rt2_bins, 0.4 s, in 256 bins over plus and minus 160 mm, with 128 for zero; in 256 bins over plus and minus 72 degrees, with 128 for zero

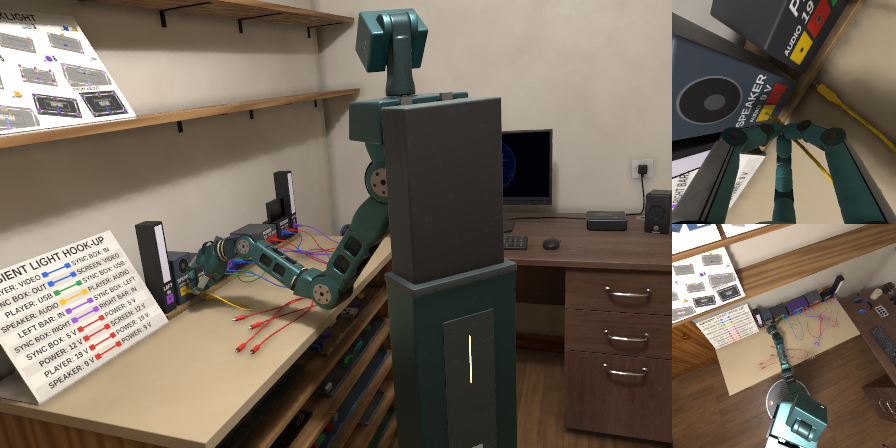R 585 396 885, 45 45 -77, -56 -53 -63, 3, tips 0 -11 153, 8 4 149, -8 4 149. Base. Camera -993 588 1426, 90 -37 -25, -40 -91 -9

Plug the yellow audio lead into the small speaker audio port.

0 132 132 129 129 128 129 252 128 128 128 128 128 128 128 128 128 128 128 128
